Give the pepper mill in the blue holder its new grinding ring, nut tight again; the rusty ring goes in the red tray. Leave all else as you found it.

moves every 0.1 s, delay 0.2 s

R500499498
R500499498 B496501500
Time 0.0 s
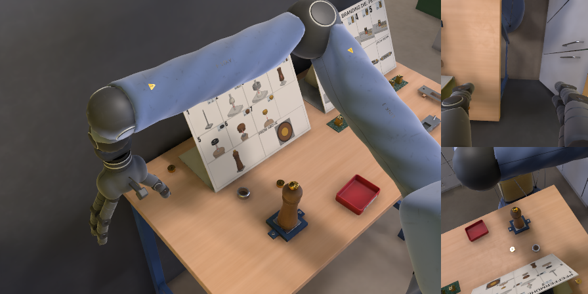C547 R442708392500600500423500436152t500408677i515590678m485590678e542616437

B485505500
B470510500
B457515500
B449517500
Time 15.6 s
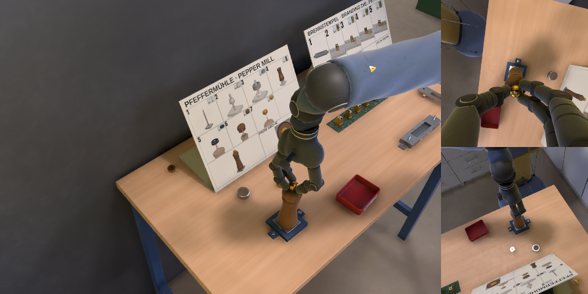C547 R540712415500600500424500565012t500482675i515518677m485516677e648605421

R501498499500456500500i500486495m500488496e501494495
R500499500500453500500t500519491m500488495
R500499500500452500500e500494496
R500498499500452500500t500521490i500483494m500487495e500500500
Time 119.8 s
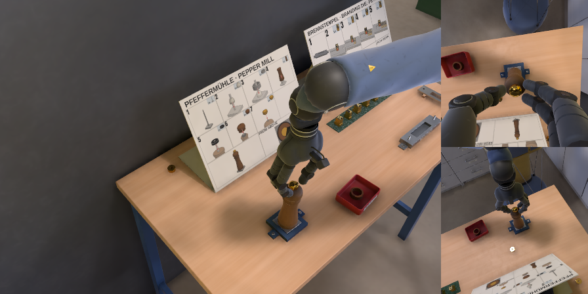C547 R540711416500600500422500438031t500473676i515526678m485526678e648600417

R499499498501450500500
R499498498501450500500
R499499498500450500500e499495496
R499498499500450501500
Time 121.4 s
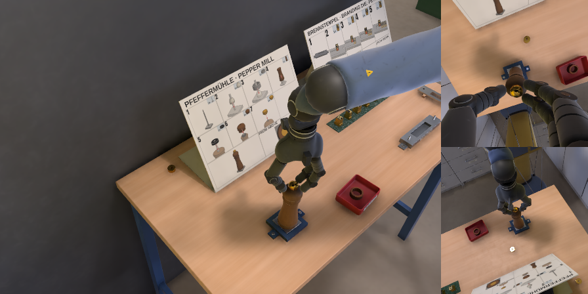C547 R539711415500600500589500545031t500473676i515526678m485526678e644585404

R501499498500450500500e498492492
R501498498500450501500
R502498498500450501500e499491491
R501499498500456500500
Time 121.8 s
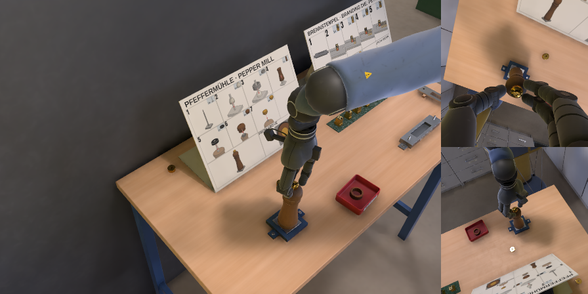C547 R539711415500600500536500593031t500473676i515526678m485526678e643582400

R501499498500474500500
R500499499500491500500
hold
hold
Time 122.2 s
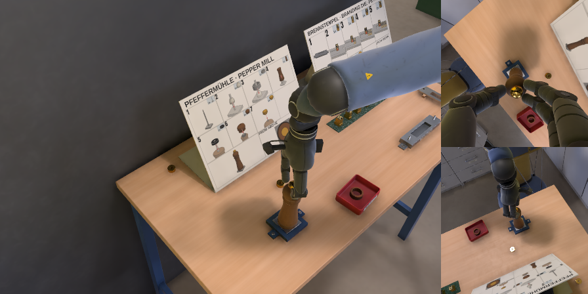C547 R540711414500600500495500600031t500473676i515526678m485526678e642579398

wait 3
R500499498
hold
hold
R499499498500501500500t500501500i500498500m500498500e502505505
Rt500509500i500490500m500490500e503509509
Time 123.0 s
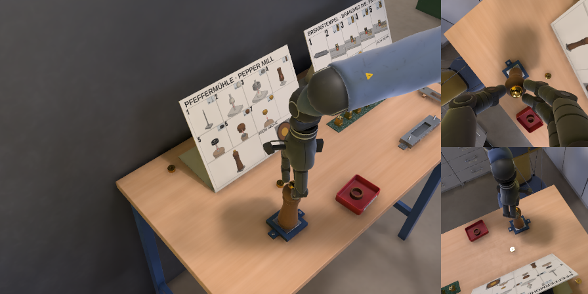C547 R540711414500600500495500600031t500473676i515526678m485526678e642579398

R500499499500501500500t500503499i500498499m500497499
Rt500512496i500491497m500490497
R500498498t500504501i500495500m500500499
Rt500501502i500497501m500502501
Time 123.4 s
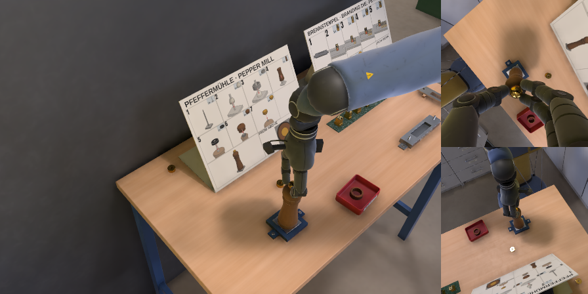C547 R540711415500600500497500600019t500479675i515520677m485520677e643581399

Rt500501500i500499500m500498500
R500499499500503500500t500511494i500492496m500488496e502506507
R499500499500519500500t500514493i500490495m500487495e508527529
R499499499500537500500t500514493i500489495m500487495e511543542
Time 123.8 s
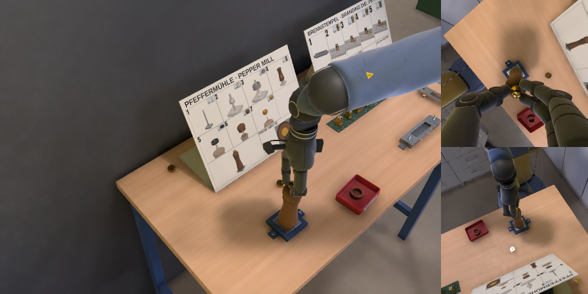C547 R540711414500600500498500600014t500482675i515518677m485519677e643582400

R499498500500547500500t500516493i500488496m500486495
R499498499500550499500t500518492i500487495m500484494
R498498498501550499500t500522489i500484493m500481492
R498498498501550499500
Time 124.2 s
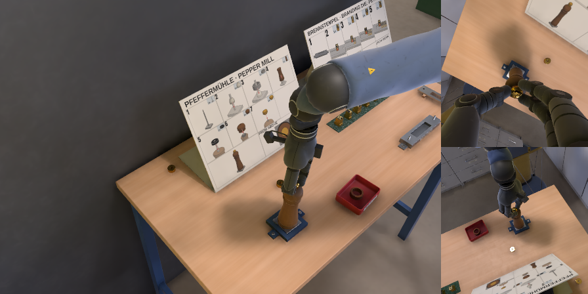C547 R540711415500600499556501583012t500483675i515516676m485518677e647594412

R499498500500550500500t500524488i500483493m500479491e501509508
R499498500500550500500t500523489
R500498500500550500500
R500498499500550500500e501510507
